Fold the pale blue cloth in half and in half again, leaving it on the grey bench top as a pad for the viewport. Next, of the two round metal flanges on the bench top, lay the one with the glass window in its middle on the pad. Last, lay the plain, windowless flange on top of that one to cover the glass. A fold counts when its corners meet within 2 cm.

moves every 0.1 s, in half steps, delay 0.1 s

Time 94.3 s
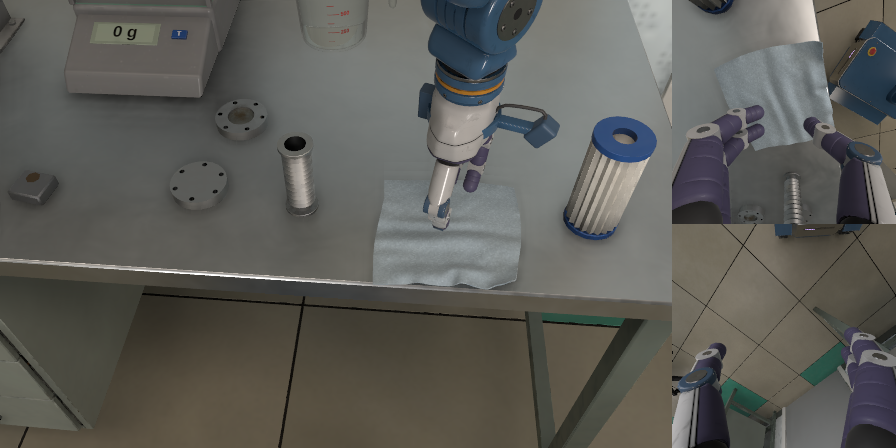C550 R611619277500600500437500578126t500425646i512574647m488574647e555513231 L527624362501600502459502409043t500531645i512470647m488470647e479507321

L493492511502462499500
L493492511502464499500
L495494506500478500500
L496496501500492500500
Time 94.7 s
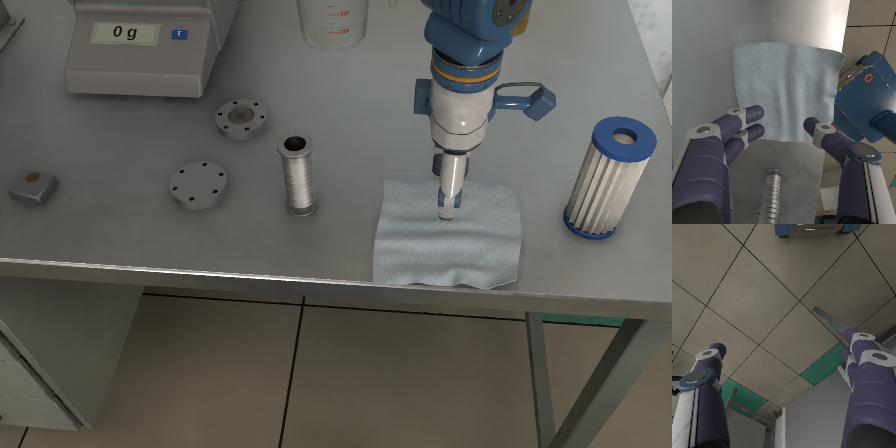C550 R611619277500600500437500578126t500425646i512574647m488574647e555513231 L527623365501600502486502401043t500531645i512470647m488470647e478507322

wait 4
L495498497
hold
hold
L498540494501502502500
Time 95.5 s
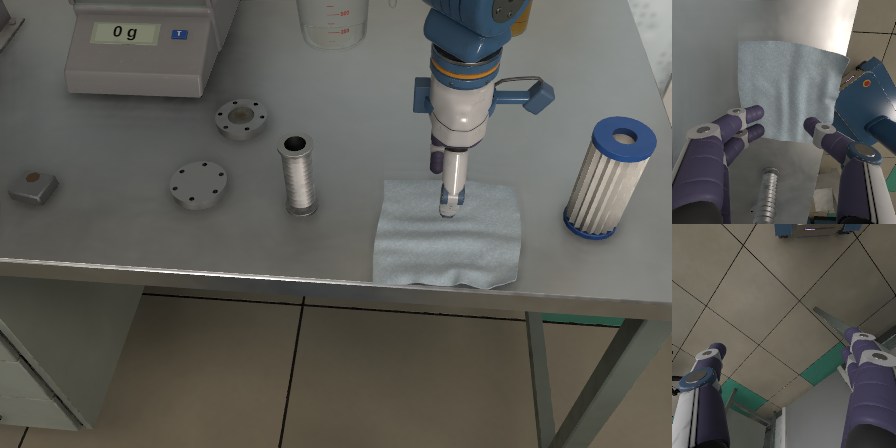C550 R611619277500600500437500578126t500425646i512574647m488574647e555513231 L527623365501600502489502401043t500531645i512470647m488470647e478507322

L499576490499504502500
L499568490
L498538494
L496518495
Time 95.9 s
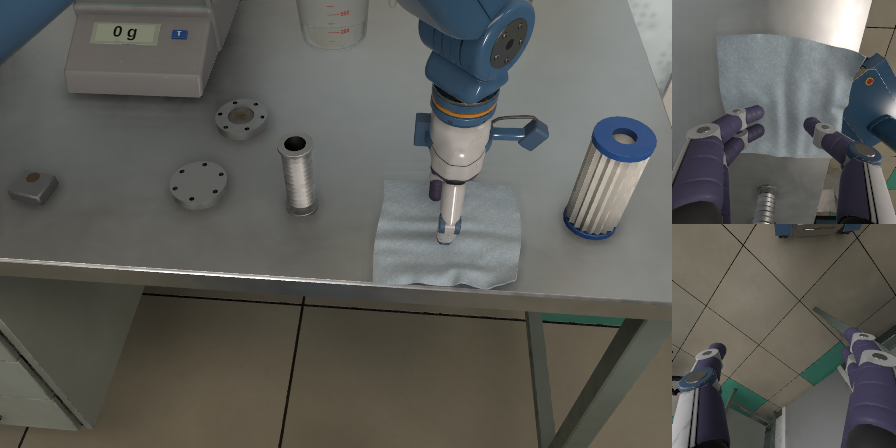C550 R611619277500600500437500578126t500425646i512574647m488574647e555513231 L527634364499600501487501401043t500531645i512470647m488470647e481516324

L494514495
L495508497
hold
hold
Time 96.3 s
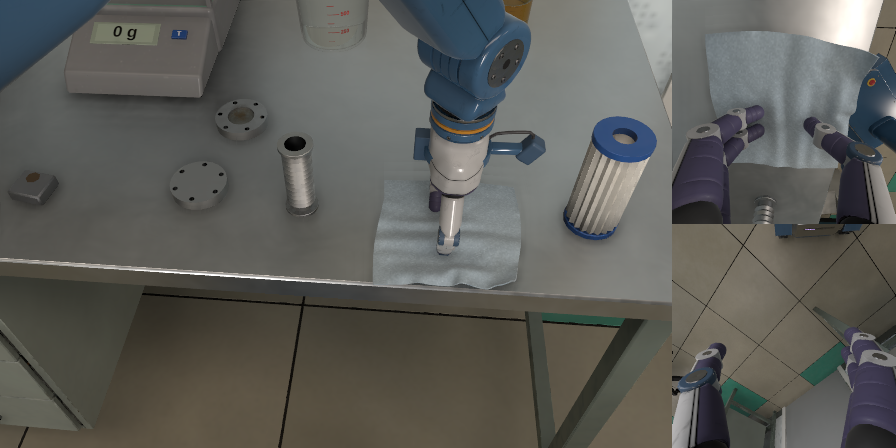C550 R611618276500600500437500578126t500425646i512574647m488574647e555513231 L527638364500600501487501401043t500531645i512470647m488470647e482518324

L488502510500486500500
L480502523500474500500
L476502530500468500500
L474502531502466501500m500499500
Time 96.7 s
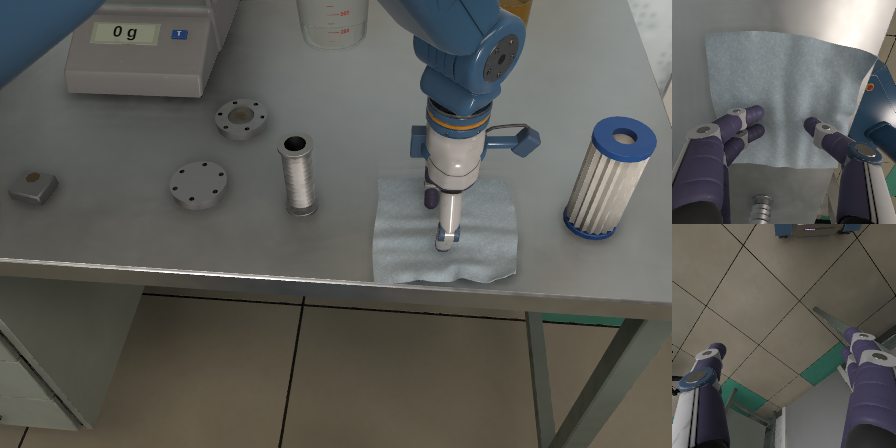C550 R611619276500600500437500578126t500425646i512574647m488574647e555513231 L526638366500600501496501400043t500531645i512470646m488471646e481519326

L474502531502466501500
L476502530500466500500i500499500
L476502530500466500500
L474502531502468501500
